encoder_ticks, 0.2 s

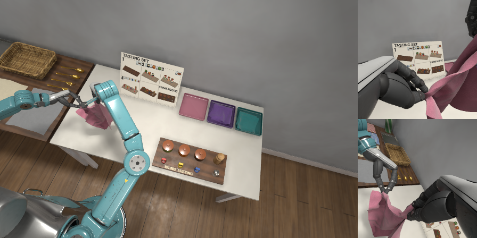R joints 106 23 -71 69 95 -76 11, 573 -54 1250, -10 15 -98, 75 66 2, 0, tips 16 41 126, 22 50 126, 8 48 126. L joints 79 43 -66 99 75 -46 63, 568 72 1144, -4 -72 -69, -100 9 -4, 0, tips 13 -44 123, 25 -50 125, 3 -54 125. Torso joints 357. Base. Camera 171 -463 2051, 46 3 -89, 25 -96 10
3250,2305,1244,2831,3130,1185,2169,0,16,41,126,22,50,126,8,48,126,2942,2540,1302,3172,2907,1521,2770,0,13,-44,123,25,-50,125,3,-54,125,357,0,0,2048

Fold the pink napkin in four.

3266,2287,1233,2822,3117,1167,2136,1,18,73,112,19,30,117,5,37,120,2920,2541,1309,3169,2921,1550,2759,0,18,-66,112,19,-36,118,4,-45,121,357,0,0,2048
